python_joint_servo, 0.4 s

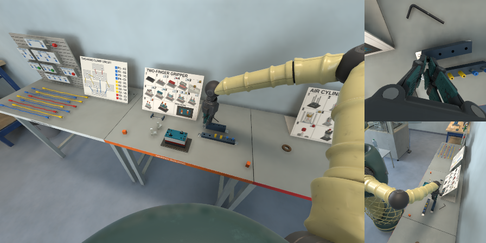R joints 113 41 47 104 101 60 106, 741 -234 76, 1 0 -100, -80 -60 0, 9. Torso joints 706. Base. Head -6 45. Camera 131 -9 706, 70 -7 -71, -11 -99 0
arm.servo_j([1.972, 0.721, 0.819, 1.811, 1.768, 1.048, 1.848])
arm.gripper.move(0.009)
torso.move(0.706)
base.move(0.000, 0.000, 0.000)
head.move(-0.106, 0.790)

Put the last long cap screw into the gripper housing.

arm.servo_j([2.020, 0.732, 0.831, 1.822, 1.804, 1.090, 1.832])
arm.gripper.move(0.000)
